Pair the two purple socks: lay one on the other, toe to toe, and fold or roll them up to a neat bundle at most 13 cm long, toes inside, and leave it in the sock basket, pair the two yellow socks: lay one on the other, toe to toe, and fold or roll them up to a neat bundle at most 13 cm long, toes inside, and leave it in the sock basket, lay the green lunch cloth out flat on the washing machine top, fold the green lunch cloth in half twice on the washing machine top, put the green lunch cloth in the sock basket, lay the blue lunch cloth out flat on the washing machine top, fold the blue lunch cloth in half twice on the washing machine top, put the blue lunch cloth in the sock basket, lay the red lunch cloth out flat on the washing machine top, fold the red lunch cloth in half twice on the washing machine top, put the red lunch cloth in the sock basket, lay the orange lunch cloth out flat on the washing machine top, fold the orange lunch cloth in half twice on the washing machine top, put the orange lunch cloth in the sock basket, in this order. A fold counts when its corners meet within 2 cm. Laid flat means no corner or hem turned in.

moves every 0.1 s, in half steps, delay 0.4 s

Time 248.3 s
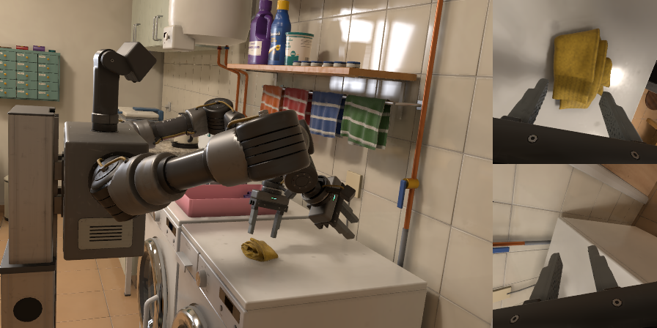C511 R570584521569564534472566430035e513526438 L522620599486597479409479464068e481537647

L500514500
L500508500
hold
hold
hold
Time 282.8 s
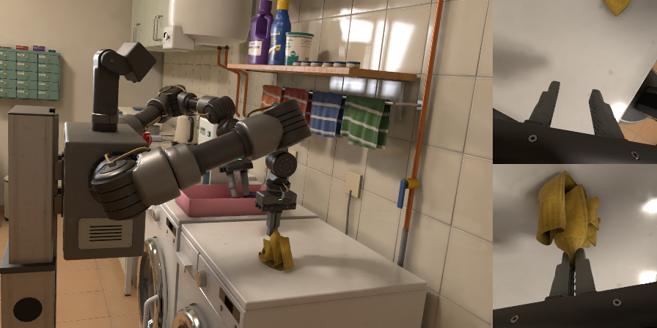C511 R529612584496600508412500453004e526526517 L504598635525593472425500434040e437528691

R516486472508492506500
R510492484506494504500
R504496494
hold
hold
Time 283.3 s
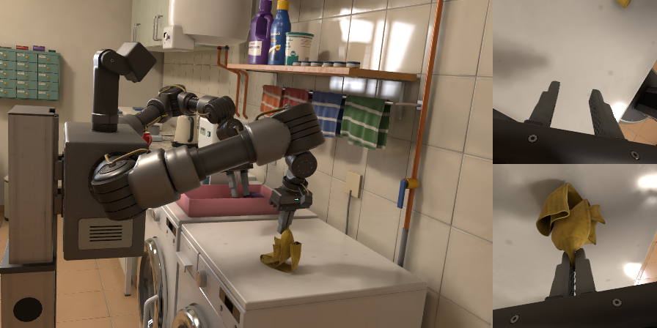C511 R536606574487597520416500445004e529527500 L505598635525593472425500434040e437528691

hold
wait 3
R502502496502500500500
R504504490504500502500
R508508482508500506500e506510468
R510512476510502508500
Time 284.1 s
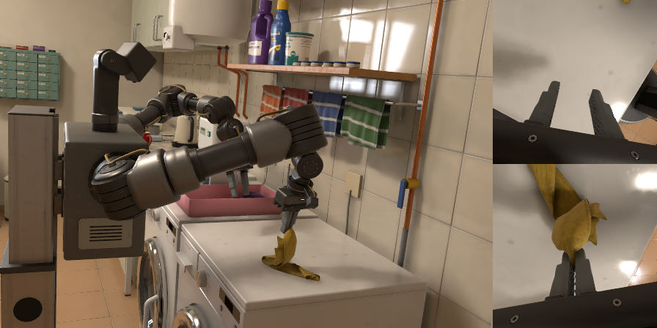C511 R537606573485597521417500444004e530527498 L504598635525593472425500434040e437528691

R512516472512502508500
R512518470514502508500
R512520472512500508500
R510520474512500508500
R508522476510502508500
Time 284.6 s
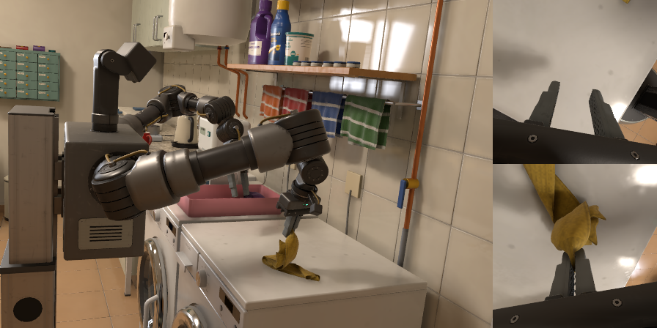C511 R539608569481594528417500445004e531530490 L504598635525593472425500434040e437528691

R508522476508502506500
R508526474508502504500
R508530474508502504500
R508534474508502506500
R508534476506502504500
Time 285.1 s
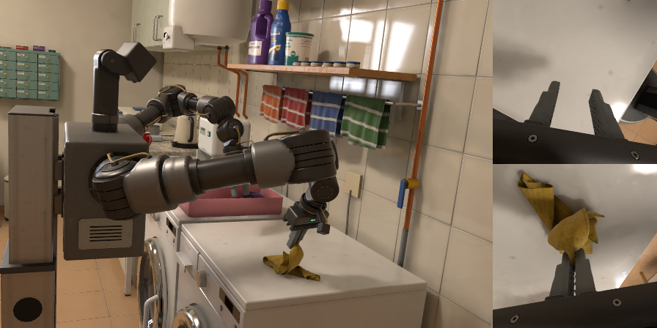C511 R541613563476590537416500446004e533537480 L504598635525593472425500434040e437528691

R506530480506502504500
R506526482506502502500
R504520486504502502500
R502514490
hold
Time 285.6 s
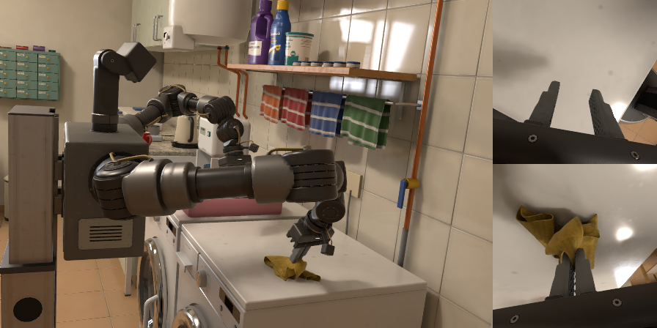C511 R543621556473586543415500447004e533544472 L505598635525593472425500434040e437528691

hold
hold
R500500500500500502510
R500500500500500502509
R500500500500500500500
